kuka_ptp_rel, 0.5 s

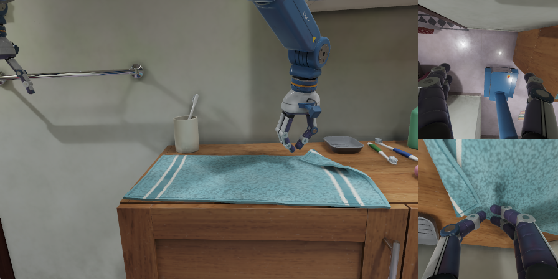R joints 109 42 45 -1 -53 -148, 609 -590 52, 19 8 -98, -30 95 2, 6, tips 0 -12 145, 12 11 146, -12 11 146. L joints 131 0 65 0 -65 90, 659 225 220, 0 0 -100, 0 -100 0, 126, tips 0 75 145, 12 -74 147, -12 -74 147. Torso joints 737. Camera -153 -452 267, 96 11 -25, 10 -99 -5

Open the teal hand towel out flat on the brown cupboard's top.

R: PTP_REL {A1 -1.08, A2 0.60, A3 2.81, A4 -1.90, A5 3.34, A6 0.48}
R: GRIP(6.7)
